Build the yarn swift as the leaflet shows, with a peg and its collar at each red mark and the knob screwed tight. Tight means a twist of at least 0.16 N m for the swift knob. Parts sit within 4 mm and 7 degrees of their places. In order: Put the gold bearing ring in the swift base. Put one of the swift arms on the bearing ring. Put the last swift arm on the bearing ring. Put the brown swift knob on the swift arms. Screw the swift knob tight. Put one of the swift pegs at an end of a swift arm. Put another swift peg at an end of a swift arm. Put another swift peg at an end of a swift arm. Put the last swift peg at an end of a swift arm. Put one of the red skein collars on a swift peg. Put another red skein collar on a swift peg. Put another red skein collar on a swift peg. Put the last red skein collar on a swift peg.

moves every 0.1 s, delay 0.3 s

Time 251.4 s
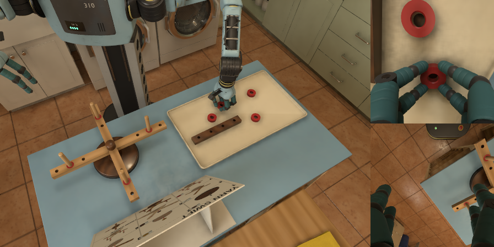C557 R370646383499600501600501492112t519434631i519566631m481566631r481434631e310624416 L541719419500600500433499574012t519515630i519487630m481486630r481516631e537622484

L499498501
L499497501
L499494502
L499492502
L499490502
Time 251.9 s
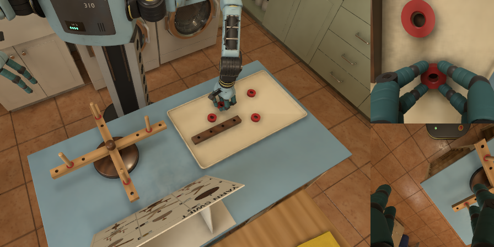C557 R370646383499600501600501492112t519434631i519566631m481566631r481434631e310624416 L541718419500600500433499574011t519514629i519487630m481486630r481517631e537622484

L499489501
L499489500
L499489500e498502506
L500489501
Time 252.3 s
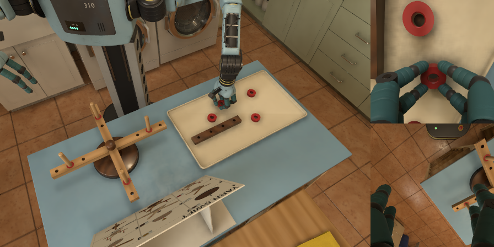C557 R370646383499600501600501492112t519434631i519566631m481566631r481434631e310624416 L541716419500600500433499574011t519515630i519487630m481486630r481517631e537621485

L500489501
L500491501
L500493500
hold
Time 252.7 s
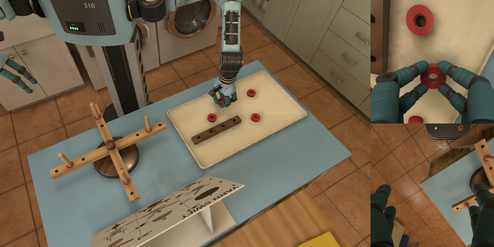C557 R370646383499600501600501492112t519434631i519566631m481566631r481434631e310624416 L541712419500600500433499574011t519515630i519487630m481486630r481517631e536621487

hold
L499499501
hold
hold
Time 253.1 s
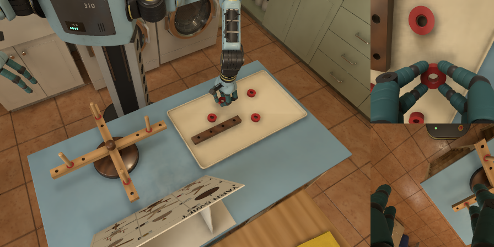C557 R370646383499600501600501492112t519434631i519566631m481566631r481434631e310624416 L542711419500600500433499574011t519515630i519487630m481486630r481517631e536621487

L498496500i501518492m501516493r501480491
L496492499
L492485497
L488479495
L483473492
L478468488
L471466484
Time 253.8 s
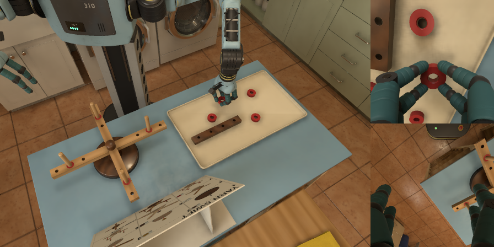C557 R370646383499600501600501492112t519434631i519566631m481566631r481434631e310624416 L541709418500600500433499574011t519515630i519487631m481486630r481516631e536621488

L465467480i501518492m501516493r501480491
L459470477i501518492m501516493r501480491
L456472475i501518492m501516493r501480491
L454473475i501518492m501516493r501480491e511511468
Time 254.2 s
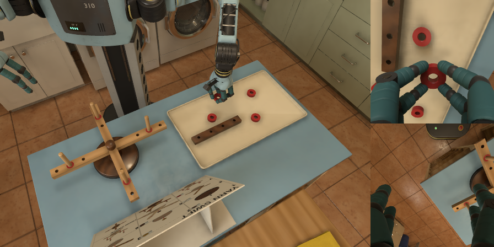C557 R370646383499600501600501492112t519434631i519566631m481566631r481434631e310624416 L533698414500600500433500574011t519515630i519487631m481486630r481516631e536620487

L452473475i501518492m501516493r501480491
L452472475i501518492m501516493r501480491
L452471475i501518492m501516493r501480491
L452471475i501518492m501516493r501480491
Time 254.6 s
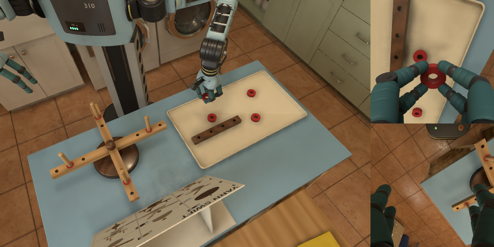C557 R370646383499600501600501492112t519434631i519566631m481566631r481434631e310624416 L519689406500600500433500574011t519515630i519487631m481486630r481516631e539623477

L451472474i501518492m501516493r501480491
L451473473i502518492m502516493r502480491
L451475473i502518492m502516493r502480491
L450479474i502518492m502516493r502480491
